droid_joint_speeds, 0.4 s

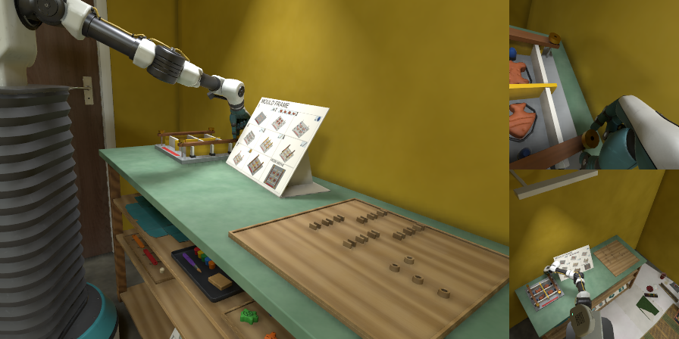R joints 3 65 61 76 -43 -15, 387 -712 876, 0 -1 -100, 96 -27 0, 20, tips 15 22 124, 15 72 126, 6 43 74, -10 40 66, -22 39 59. Torso joints 395. Base. Camera -1048 -721 1126, 96 -5 -27, -4 -100 5

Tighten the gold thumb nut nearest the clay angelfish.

[0.02, -0.02, 0.01, -0.10, -0.01, 0.15, 0.87, 0.000, 0.015, 0.000, 0.000, -0.015, -0.001, 0.000, 0.000, 0.000, 0.000, 0.000, 0.000, 0.000, 0.000, 0.000, 0.000, 0.000, 0.000, 0.000]
